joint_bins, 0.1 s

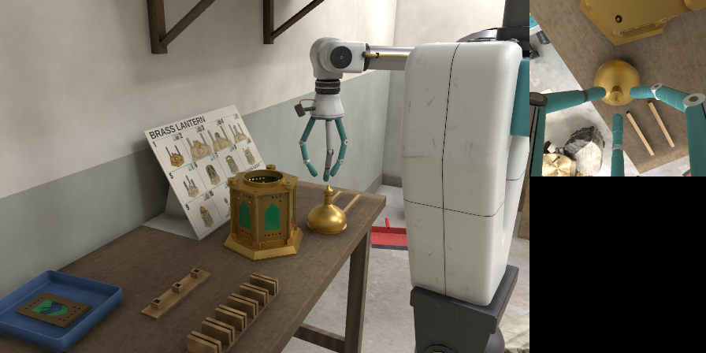R joints 84 82 -79 127 91 -93 95, 437 -400 153, -1 0 -100, 64 -77 -1, 36, tips 0 -24 199, 21 12 199, -21 12 199. Torso joints 350. Base. Camera -82 499 511, 59 -74 -33, -79 -62 -1

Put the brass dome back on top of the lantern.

128 128 128 128 128 128 128 53 128 128 128 128 128 128 128 128 128 128 128 128 128
